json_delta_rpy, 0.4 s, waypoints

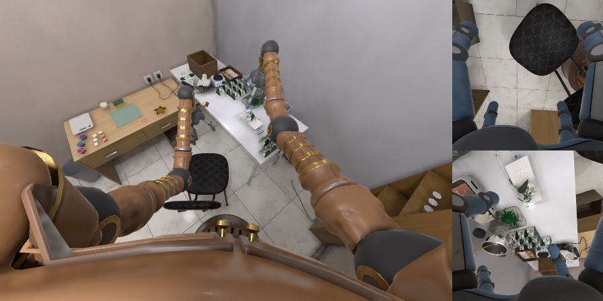R 942 -81 1058, 20 4 -98, 37 92 11, 130, tips 0 -75 179, 146 0 157, 0 74 179, -144 0 159. L 703 283 924, 5 -1 -100, 5 -100 1, 195, tips 0 110 179, 110 0 179, 0 -110 179, -110 0 179. Camera 106 10 1702, 50 7 -86, 13 -99 0

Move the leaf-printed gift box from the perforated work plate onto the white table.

{"right": {"position": {"x": -0.2, "y": -0.3, "z": -98.0}, "grip": 0.67, "thumb": {"thumb_x": 0.0, "thumb_y": -0.1, "thumb_z": 0.0}, "index": {"index_x": 0.1, "index_y": 0.0, "index_z": -0.1}, "middle": {"middle_x": 0.0, "middle_y": 0.8, "middle_z": 0.1}, "ring": {"ring_x": -2.1, "ring_y": 0.0, "ring_z": -2.3}}, "left": {"position": {"x": -0.4, "y": 0.0, "z": -97.8}}}
